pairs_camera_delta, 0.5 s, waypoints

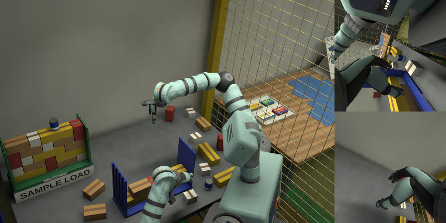R -66 23 1540, -14 85 51, -17 -53 83, 62, tips 13 2 105, 18 76 105, 3 77 106. L 57 299 1422, -13 47 88, -87 36 -32, 62, tips 13 -2 104, 18 -76 105, 3 -76 105. Base. Camera 1188, 5 -82 -58

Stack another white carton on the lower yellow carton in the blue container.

R: position x=+0 y=+0 z=+1 grip=+1 thumb thumb_x=+0 thumb_y=-1 thumb_z=+0 index index_x=+0 index_y=+0 index_z=+0 middle middle_x=+0 middle_y=+0 middle_z=+0 | L: position x=+47 y=+37 z=+52 rotation rx=+0.9 ry=+3.3 rz=+4.8 grip=+1 thumb thumb_x=+0 thumb_y=+0 thumb_z=+0 index index_x=+0 index_y=+0 index_z=+0 middle middle_x=+0 middle_y=+1 middle_z=+0 | base forward=+0 left=+0 turn_left=+0.0
